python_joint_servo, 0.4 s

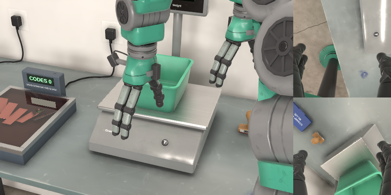R joints -14 8 8 19 -15 26 -81, 606 -174 253, 0 0 -100, -3 100 0, 126, tips 0 -75 146, 12 74 147, -12 74 147. L joints 1 9 -10 20 18 24 115, 605 115 223, 1 0 -100, 37 -93 0, 126, tips 0 75 145, 12 -74 147, -12 -74 147. Camera -23 522 696, 72 -48 -50, -55 -83 1
right.servo_j([-0.245, 0.144, 0.144, 0.335, -0.267, 0.453, -1.422])
right.gripper.move(0.126)
right.move_thumb(0.000, -0.075, 0.146)
right.move_index(0.012, 0.074, 0.147)
right.move_middle(-0.012, 0.074, 0.147)
left.servo_j([0.015, 0.153, -0.172, 0.346, 0.314, 0.427, 2.003])
left.gripper.move(0.126)
left.move_thumb(0.000, 0.075, 0.145)
left.move_index(0.012, -0.074, 0.147)
left.move_middle(-0.012, -0.074, 0.147)

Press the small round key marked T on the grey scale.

left.servo_j([0.021, 0.152, -0.171, 0.340, 0.312, 0.438, 2.005])
